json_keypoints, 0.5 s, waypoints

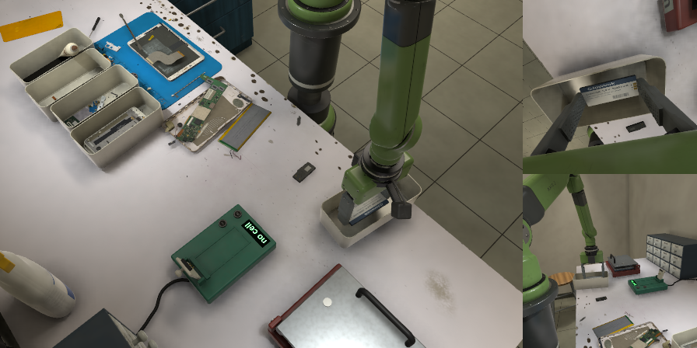R 203 337 794, 0 0 -100, 99 -15 0, 87. Camera 590 506 1533, -33 -40 -85, -75 66 -2
{"arm": {"points": [203.4, 337.4, 914.3, 150.4, 345.4, 794.3, 256.5, 328.7, 794.3]}}

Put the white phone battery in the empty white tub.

{"arm": {"points": [203.7, 337.3, 881.9, 153.6, 344.9, 761.9, 253.8, 329.2, 762.0]}}
